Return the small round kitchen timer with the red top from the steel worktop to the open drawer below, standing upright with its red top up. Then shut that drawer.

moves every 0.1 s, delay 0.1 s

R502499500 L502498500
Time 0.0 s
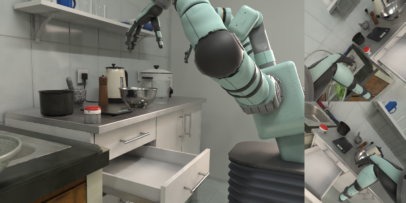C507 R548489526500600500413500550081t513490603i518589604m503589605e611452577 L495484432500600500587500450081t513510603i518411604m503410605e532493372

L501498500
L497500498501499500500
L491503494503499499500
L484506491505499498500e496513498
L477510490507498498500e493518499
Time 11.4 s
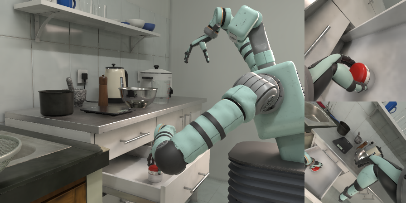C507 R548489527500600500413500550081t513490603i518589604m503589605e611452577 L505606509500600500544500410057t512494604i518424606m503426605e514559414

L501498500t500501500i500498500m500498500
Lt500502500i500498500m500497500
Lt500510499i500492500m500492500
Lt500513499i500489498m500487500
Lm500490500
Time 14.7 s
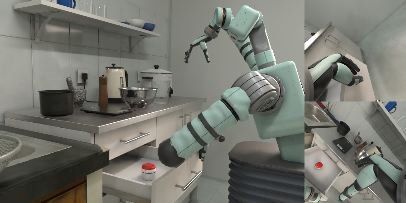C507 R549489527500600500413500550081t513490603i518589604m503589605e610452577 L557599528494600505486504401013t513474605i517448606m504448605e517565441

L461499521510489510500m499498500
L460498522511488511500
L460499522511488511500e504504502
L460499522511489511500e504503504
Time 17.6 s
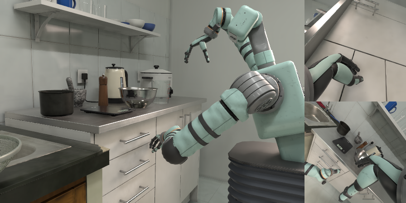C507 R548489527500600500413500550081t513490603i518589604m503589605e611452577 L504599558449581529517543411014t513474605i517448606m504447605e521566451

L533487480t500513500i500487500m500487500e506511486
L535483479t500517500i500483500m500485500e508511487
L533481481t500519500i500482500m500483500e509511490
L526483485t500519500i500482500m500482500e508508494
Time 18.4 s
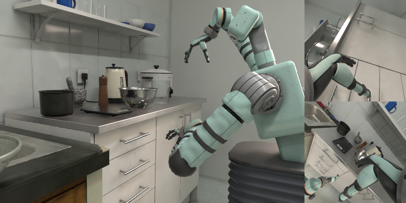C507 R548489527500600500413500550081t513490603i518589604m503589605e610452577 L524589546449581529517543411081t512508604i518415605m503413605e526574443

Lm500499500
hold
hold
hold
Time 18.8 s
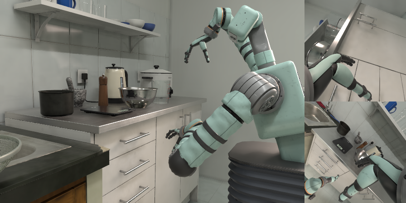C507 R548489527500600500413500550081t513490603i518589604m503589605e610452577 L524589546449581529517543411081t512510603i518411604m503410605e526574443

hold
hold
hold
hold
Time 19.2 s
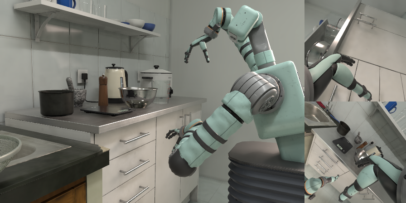C507 R548489527500600500413500550081t513490603i518589604m503589605e610452577 L524589546449581529517543411081t512510603i518411604m503410605e526574443

hold
hold
hold
hold
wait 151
done
